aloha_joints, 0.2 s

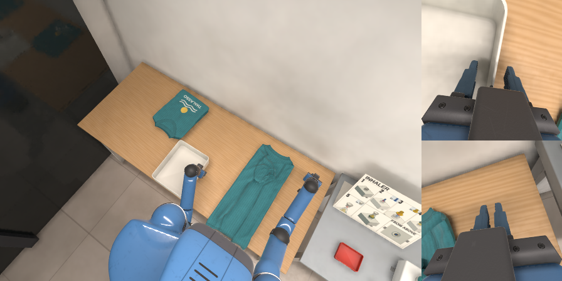R joints 3 39 63 -4 -61 5, 796 -263 890, 64 -9 -77, -13 -99 0, 14. L joints 25 -3 123 9 -102 -21, 441 346 851, 35 0 -94, 0 -100 0, 50. Torso joints 631. Base. Camera 77 12 2388, 34 24 -91, 56 -83 0
[0.431, -0.047, 2.153, 0.150, -1.780, -0.375, 0.53, 0.048, 0.677, 1.092, -0.065, -1.073, 0.096, 0.14, 0.631, 0.000, 0.000, 0.000]

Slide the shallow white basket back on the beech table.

[0.431, -0.046, 2.154, 0.150, -1.782, -0.374, 0.11, 0.049, 0.677, 1.093, -0.064, -1.073, 0.096, 0.14, 0.631, 0.000, 0.000, 0.000]
